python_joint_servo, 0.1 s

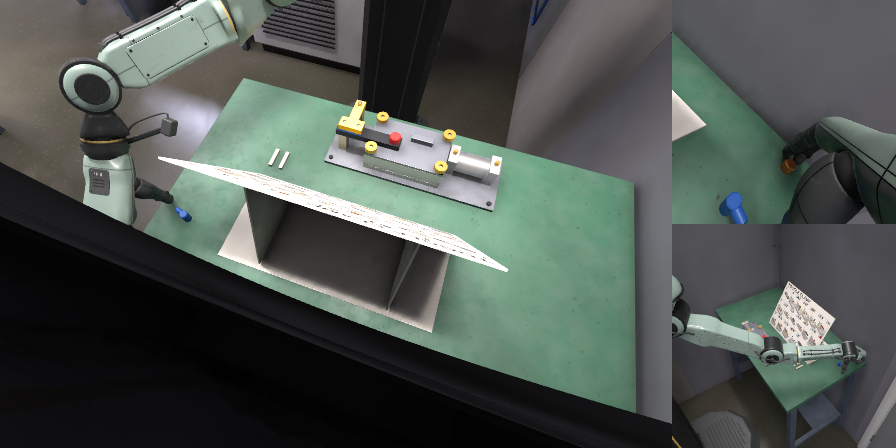R joints 28 53 38 26 -62 -45, 807 -286 841, 2 0 -100, 98 18 2, 115, tips 19 -13 148, 31 125 149, 8 126 150, -13 48 79. Torso joints 603. Base. Camera 914 135 1405, -37 -14 -92, -33 94 -1
arm.servo_j([0.497, 0.920, 0.660, 0.457, -1.074, -0.791])
arm.gripper.move(0.115)
arm.move_thumb(0.019, -0.013, 0.148)
arm.move_index(0.031, 0.125, 0.149)
arm.move_middle(0.008, 0.126, 0.150)
arm.move_ring(-0.013, 0.048, 0.079)
torso.move(0.603)
base.move(0.000, 0.000, 0.000)

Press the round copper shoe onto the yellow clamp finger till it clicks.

arm.servo_j([0.497, 0.921, 0.655, 0.458, -1.068, -0.793])
arm.move_index(0.031, 0.126, 0.149)
